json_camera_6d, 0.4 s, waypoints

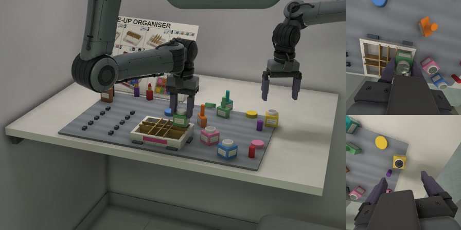R 356 -64 1771, -3 92 40, 99 -3 14, 94. L 29 -8 1713, -2 91 41, 94 15 -29, 43. Base. Camera 767, 3 -92 -40
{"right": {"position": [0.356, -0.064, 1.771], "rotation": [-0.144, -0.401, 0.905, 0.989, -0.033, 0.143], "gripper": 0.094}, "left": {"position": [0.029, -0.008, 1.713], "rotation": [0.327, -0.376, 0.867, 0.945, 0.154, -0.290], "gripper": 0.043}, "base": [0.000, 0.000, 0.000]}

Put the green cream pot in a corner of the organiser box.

{"right": {"position": [0.357, -0.064, 1.771], "rotation": [-0.144, -0.401, 0.905, 0.989, -0.033, 0.143], "gripper": 0.094}, "left": {"position": [0.030, -0.008, 1.716], "rotation": [0.327, -0.376, 0.867, 0.945, 0.154, -0.290], "gripper": 0.033}, "base": [0.000, 0.000, 0.000]}
